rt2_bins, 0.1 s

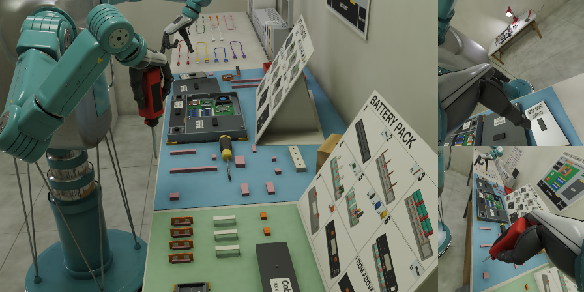R 335 -395 239, -2 15 -99, 62 78 10, 35, tips 15 13 124, 22 63 126, 3 64 125. L 351 402 108, 0 0 -100, 95 30 0, 71, tips 15 12 123, 15 -104 124, 7 -44 75. Base. Camera 451 -1414 624, 2 89 -45, 100 -5 -5

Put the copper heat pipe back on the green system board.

0 128 128 128 128 128 128 201 128 128 128 128 128 128 128 128 128 140 127 125 128 128 149 110 128 124 128 128 133 128 128 128 128 128 128 128
